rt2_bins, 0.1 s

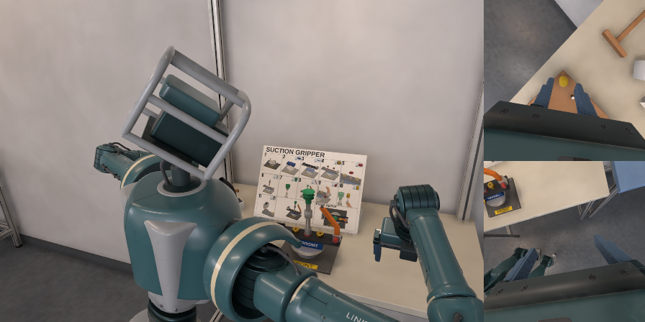R 399 -300 1104, 34 18 -92, 47 -88 1, 110. L 330 572 896, 10 18 -98, 88 -47 0, 40. Base. Camera -257 -634 1644, 52 76 -39, 81 -59 -6

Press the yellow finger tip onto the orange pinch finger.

0 128 128 128 128 128 128 0 129 128 122 130 127 128 162 128 128 128
